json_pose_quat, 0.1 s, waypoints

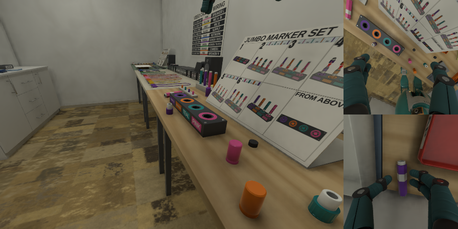R 526 -640 43, -5 -11 -99, 41 91 -12, 37, tips 0 -28 146, 12 27 147, -12 27 147. L 564 176 312, 0 0 -100, 0 -100 0, 126, tips 0 75 145, 12 -74 147, -12 -74 147. Base. Head 38 24. Camera 176 57 207, 72 56 -40, 62 -79 0
{"right": {"position": [0.526, -0.640, 0.043], "rotation": [0.012, -0.209, -0.976, 0.059], "gripper": 0.037, "thumb": [0.000, -0.028, 0.146], "index": [0.012, 0.027, 0.147], "middle": [-0.012, 0.027, 0.147]}, "left": {"position": [0.564, 0.176, 0.312], "rotation": [0.001, 1.000, 0.000, 0.002], "gripper": 0.126, "thumb": [0.000, 0.075, 0.145], "index": [0.012, -0.074, 0.147], "middle": [-0.012, -0.074, 0.147]}, "base": [0.000, 0.000, 0.000], "head": [0.663, 0.416]}

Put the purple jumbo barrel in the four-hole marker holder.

{"right": {"position": [0.526, -0.641, 0.034], "rotation": [0.013, -0.209, -0.976, 0.053], "gripper": 0.038, "thumb": [0.000, -0.029, 0.146]}, "left": {"position": [0.564, 0.176, 0.313], "rotation": [0.000, 1.000, 0.000, 0.000]}, "base": [0.000, 0.000, 0.001], "head": [0.662, 0.414]}
